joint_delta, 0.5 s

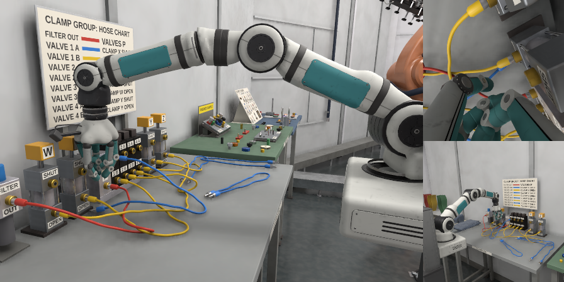R joints -16 56 48 -2 74 94, 760 198 124, 4 -3 -100, 23 -97 4, 20, tips 0 -14 146, -20 6 93, 16 22 146, -8 11 147, 12 3 124. Torso joints 670. Base. Camera 159 806 393, 40 -89 -22, -91 -41 1

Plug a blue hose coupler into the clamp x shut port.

R500502506500492500499t500501499i500500500m499500500r500500500l500500500 B500500500
